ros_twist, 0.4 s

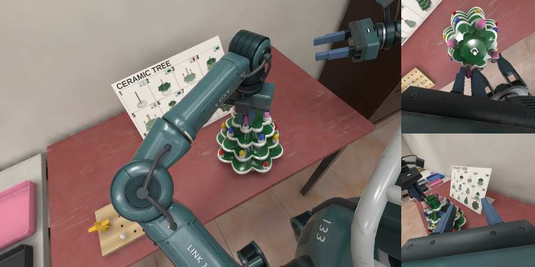R 484 -246 1112, 59 76 -26, 79 -61 0, 56. L 415 33 1058, 0 0 -100, -74 -67 0, 14. Base. Camera 128 231 1518, 56 -13 -82, -43 -89 -15

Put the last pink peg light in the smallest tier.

right_twist: {linear: {x: 0.000, y: 0.000, z: 0.000}, angular: {x: 0.00, y: 0.00, z: 0.00}}
right_gripper: {position: 0.056}
left_twist: {linear: {x: 0.000, y: -0.001, z: -0.026}, angular: {x: 0.00, y: 0.00, z: 0.00}}
left_gripper: {position: 0.009}
cmd_vel: {linear: {x: 0.000, y: 0.000}, angular: {z: 0.000}}
